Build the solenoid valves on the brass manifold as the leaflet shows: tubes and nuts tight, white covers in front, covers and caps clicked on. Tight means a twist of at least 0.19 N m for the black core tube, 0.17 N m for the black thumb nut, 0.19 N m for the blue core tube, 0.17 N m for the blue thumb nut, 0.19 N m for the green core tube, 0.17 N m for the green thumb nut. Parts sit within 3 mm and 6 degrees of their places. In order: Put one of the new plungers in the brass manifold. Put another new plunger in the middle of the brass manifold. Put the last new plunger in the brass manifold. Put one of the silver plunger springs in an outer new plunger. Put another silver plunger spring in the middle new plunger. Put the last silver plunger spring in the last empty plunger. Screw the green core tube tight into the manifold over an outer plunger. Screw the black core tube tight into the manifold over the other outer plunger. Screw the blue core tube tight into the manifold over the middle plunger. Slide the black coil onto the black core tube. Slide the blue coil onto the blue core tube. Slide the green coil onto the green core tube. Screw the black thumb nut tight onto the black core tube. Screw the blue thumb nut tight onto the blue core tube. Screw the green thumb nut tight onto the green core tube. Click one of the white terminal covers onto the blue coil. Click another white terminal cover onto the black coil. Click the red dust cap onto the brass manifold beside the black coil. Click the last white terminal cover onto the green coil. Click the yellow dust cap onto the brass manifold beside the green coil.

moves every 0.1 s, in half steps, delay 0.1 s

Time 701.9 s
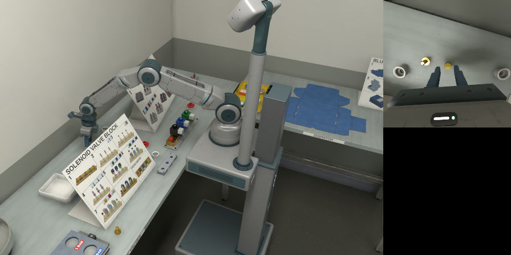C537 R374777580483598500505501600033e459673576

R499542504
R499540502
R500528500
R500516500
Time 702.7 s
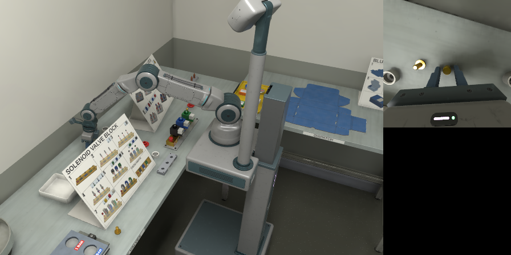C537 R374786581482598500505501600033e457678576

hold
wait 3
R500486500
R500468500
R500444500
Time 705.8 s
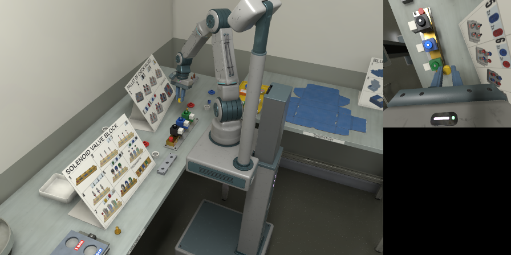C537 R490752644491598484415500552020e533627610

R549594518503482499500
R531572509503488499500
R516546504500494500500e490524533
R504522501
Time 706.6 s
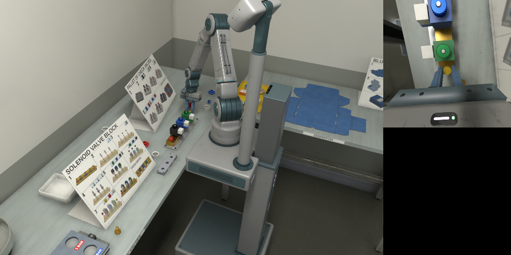C537 R501773649493598483408500539020e532637627

R500502500
R503504499
R503508499
R503512499
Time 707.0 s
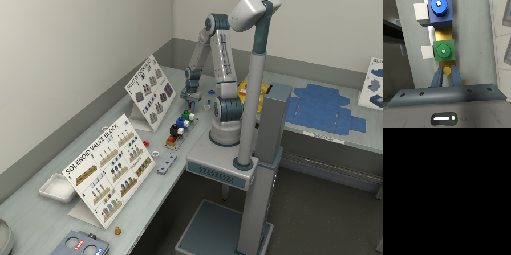C537 R501774648493598483408500539020e532638627

R500514500
R500514500
R500514500
R500514500
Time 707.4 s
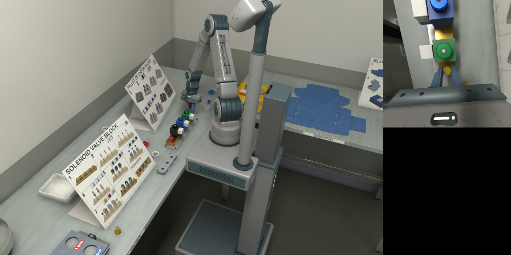C537 R501777649493598483408501539020e531639629

R498512499
R498514499
hold
hold
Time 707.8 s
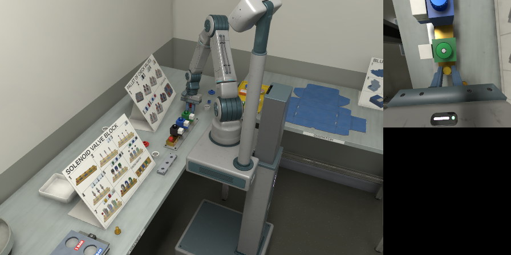C537 R502778649493598484408500539021e531640630

R498512499
hold
R499500502
hold
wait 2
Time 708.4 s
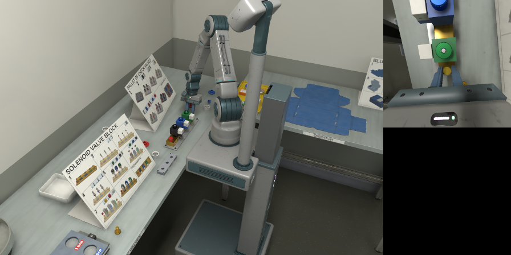C537 R502778649493598483408501539020e531640630

R497500501500500500514
R497500501500500500513
hold
hold
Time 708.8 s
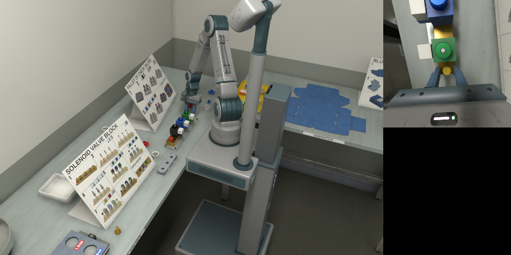C537 R501778649493598483408501539033e531640630

hold
R501492498
R501480498
R501452498
R501422498
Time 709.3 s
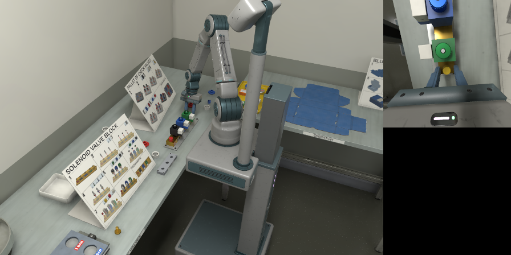C537 R501776649493598483408501539033e531639629

R500394500
R500378500500500500537
R500380500
R502390501
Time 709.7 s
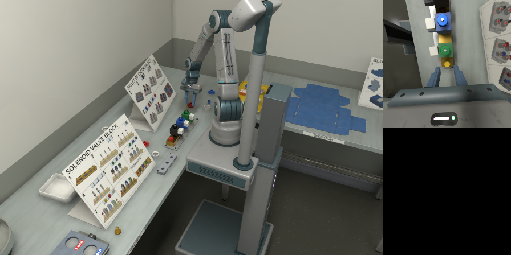C537 R501756649493598484408500539033e537628614

R502414501
R502436501
R500464500
hold
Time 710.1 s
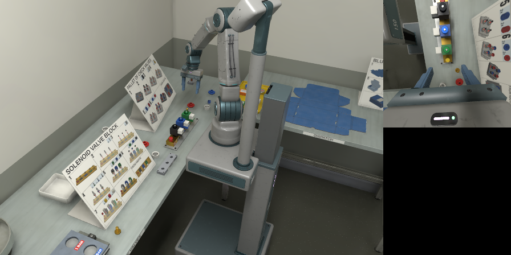C537 R502738648493598484408500539070e539622600

hold
hold
hold
hold
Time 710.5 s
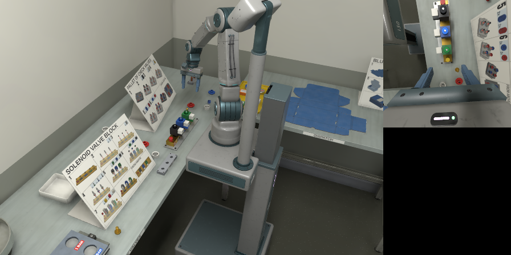C537 R502736648494598483408500539070e539622599

hold
hold
hold
hold
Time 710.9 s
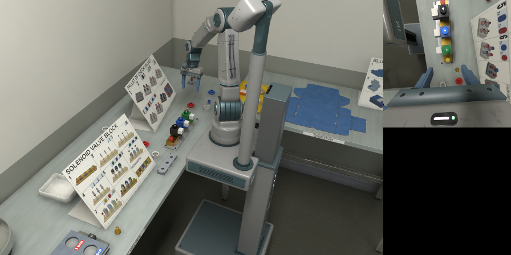C537 R502736648493598483408500539070e539622599

hold
hold
hold
hold
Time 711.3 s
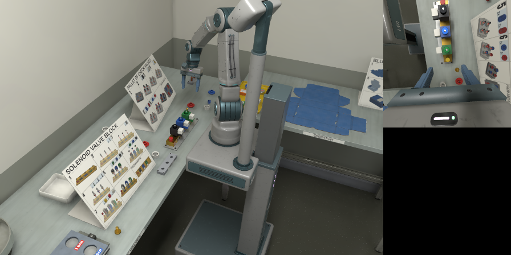C537 R502736648493598483408500539070e539622599

done
